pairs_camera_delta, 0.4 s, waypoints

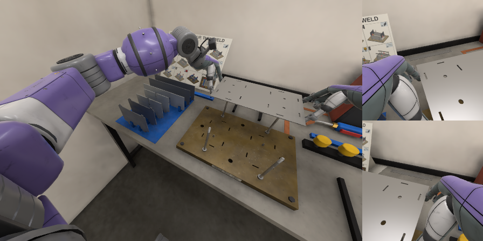R 406 -37 409, -40 44 80, 53 -60 60, 63, tips 13 -8 122, 15 97 126, 6 44 74, -10 40 66. L 151 -147 516, 40 79 46, -50 61 -61, 63, tips 12 8 122, 15 -96 126, 6 -43 75, -10 -40 66. Base. Camera 432, 0 -70 -71

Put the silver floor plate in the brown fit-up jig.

R: position x=-49 y=+62 z=-55 rotation rx=+1.1 ry=-0.5 rz=-0.8 grip=-1 thumb thumb_x=+6 thumb_y=+0 thumb_z=+0 index index_x=+5 index_y=-4 index_z=+1 middle middle_x=+0 middle_y=+0 middle_z=+0 ring ring_x=+0 ring_y=+0 ring_z=+0 | L: position x=-38 y=+65 z=-60 rotation rx=+0.5 ry=+1.1 rz=+0.2 grip=-1 thumb thumb_x=+7 thumb_y=+0 thumb_z=+1 index index_x=+5 index_y=+0 index_z=+0 middle middle_x=+0 middle_y=+0 middle_z=+1 ring ring_x=+0 ring_y=+0 ring_z=+0
